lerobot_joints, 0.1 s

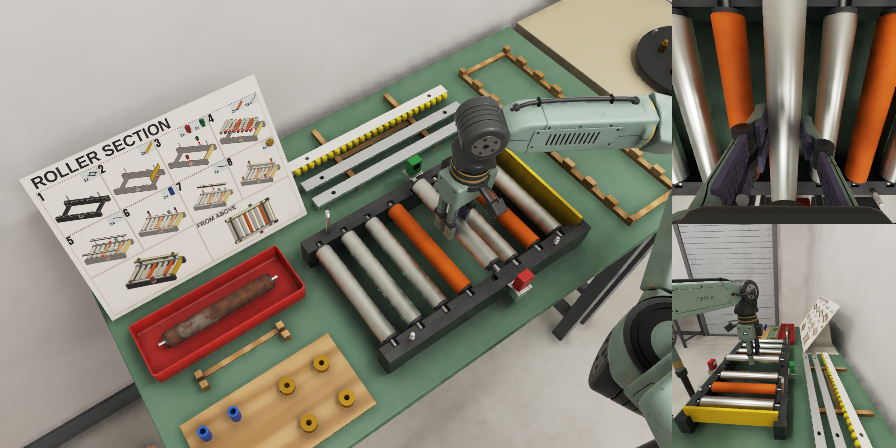R joints 66 110 -74 123 115 -91 60, 603 5 949, 1 0 -100, 0 -100 0, 30. Torso joints 617. Base. Camera 236 486 1815, 46 -29 -84, -55 -84 -2
{"j1.pos": 65.5, "j2.pos": 110.3, "j3.pos": -74.3, "j4.pos": 122.6, "j5.pos": 115.1, "j6.pos": -91.5, "j7.pos": 60.3, "grip.pos": 25, "t1.pos": 617.4, "forward.pos": 0.0, "left.pos": 0.0, "turn_left.pos": 0.0}

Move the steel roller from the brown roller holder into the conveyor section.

{"j1.pos": 65.5, "j2.pos": 110.2, "j3.pos": -74.5, "j4.pos": 122.7, "j5.pos": 114.9, "j6.pos": -91.4, "j7.pos": 60.4, "grip.pos": 16, "t1.pos": 617.4, "forward.pos": 0.0, "left.pos": -0.1, "turn_left.pos": 0.0}
